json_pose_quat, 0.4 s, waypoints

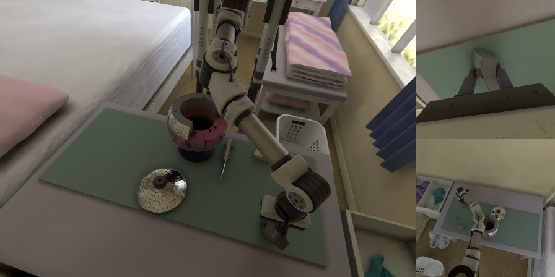R 846 269 28, -1 0 -100, 0 -100 0, 42. Base. Camera 1069 97 604, -64 -12 -76, -26 96 7
{"arm": {"position": [0.846, 0.269, 0.028], "rotation": [0.002, 1.000, -0.002, -0.003], "gripper": 0.042}, "base": [0.000, 0.000, 0.000]}

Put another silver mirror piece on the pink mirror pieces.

{"arm": {"position": [0.847, 0.270, 0.034], "rotation": [0.001, 1.000, 0.001, -0.001], "gripper": 0.037}, "base": [0.000, -0.001, 0.000]}
